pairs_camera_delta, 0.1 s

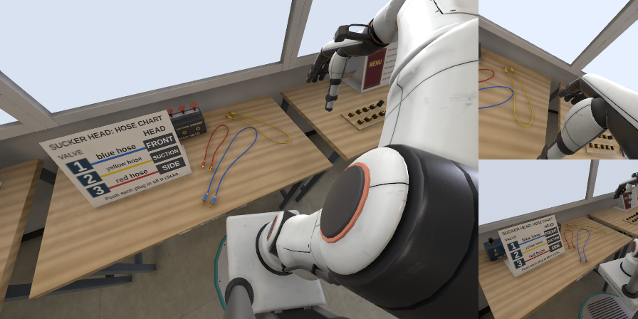R 280 -239 554, 0 56 83, -10 -82 56, 136, tips 21 -15 175, 30 148 177, 6 149 178, -18 150 173, -40 147 146. Base. Camera 1518, 0 -56 -83

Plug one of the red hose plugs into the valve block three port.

position x=+0 y=+0 z=+1 index index_x=-2 index_y=+0 index_z=+0 middle middle_x=+0 middle_y=-14 middle_z=-1 ring ring_x=+0 ring_y=-8 ring_z=+1 little little_x=+0 little_y=-1 little_z=+1
